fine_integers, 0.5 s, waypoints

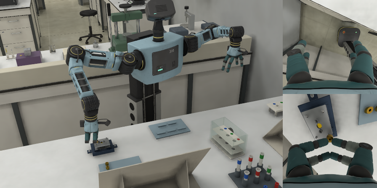R 228 -567 71, -4 -6 -100, 83 -56 0, 5, tips 19 -10 109, 19 11 110, -19 6 107, -19 -6 107. L 278 402 211, 0 0 -100, 0 -100 0, 112, tips 19 66 131, 19 -66 131, -19 -66 131, -19 66 131. Base. Camera 1361 -1053 988, -72 50 -48, 59 81 -4
22779,-56747,7114,27411,14602,-916,544,1859,-1034,10932,1857,1130,10982,-1857,583,10700,-1857,-564,10722,27816,40206,21121,-31403,-1,26,11170,1859,6611,13104,1857,-6612,13102,-1857,-6612,13102,-1857,6612,13102,0,0,0

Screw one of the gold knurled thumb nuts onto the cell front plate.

22608,-56809,7020,27346,14742,-928,0,1859,-734,10832,1857,530,10582,-1857,483,10700,-1857,-464,10722,27849,40206,21113,-31404,-1,39,11170,1859,6611,13104,1857,-6612,13102,-1857,-6612,13102,-1857,6615,13100,-12,-4,-1
